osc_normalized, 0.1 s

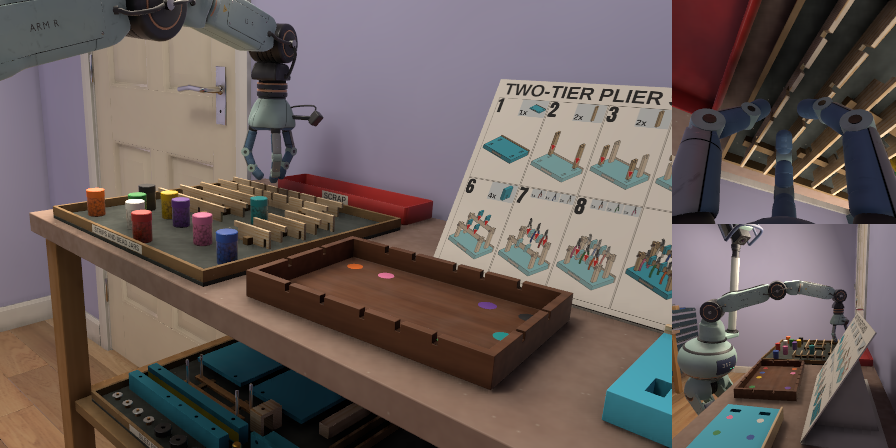R 557 386 60, 0 0 -100, -95 -31 0, 31, tips 0 -24 147, 20 12 147, -20 12 147. Base. Camera 84 -712 280, 48 84 -26, 87 -49 4

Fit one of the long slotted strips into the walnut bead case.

[-0.001, -0.004, -0.014, 0.000, 0.000, 0.000, 0.56, 0.000, 0.000, 0.000, 0.000, 0.000, 0.000, 0.000, 0.000, 0.000, 0.000, 0.000, 0.000]
